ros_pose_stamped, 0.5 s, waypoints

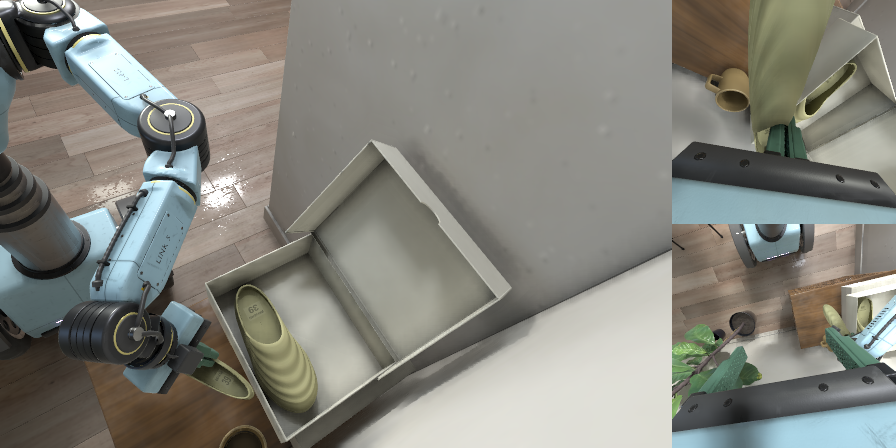R 422 -16 1169, 0 0 -100, 0 100 0, 110. L 614 237 857, 20 43 -88, -47 83 29, 3. Camera 766 220 1531, -33 43 -84, 54 82 20
right_pose: {position: {x: 0.4216, y: -0.0161, z: 1.1689}, orientation: {x: 0.000, y: -1.000, z: 0.000, w: 0.000}}
right_gripper: {position: 0.1100}
left_pose: {position: {x: 0.6143, y: 0.2365, z: 0.8566}, orientation: {x: -0.221, y: 0.945, z: 0.190, w: 0.149}}
left_gripper: {position: 0.0026}

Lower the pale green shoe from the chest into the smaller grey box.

right_pose: {position: {x: 0.4214, y: -0.0157, z: 1.1691}, orientation: {x: 0.000, y: -1.000, z: 0.000, w: 0.000}}
left_pose: {position: {x: 0.6619, y: 0.4118, z: 0.8935}, orientation: {x: -0.020, y: 0.965, z: 0.202, w: 0.168}}
left_gripper: {position: 0.0000}
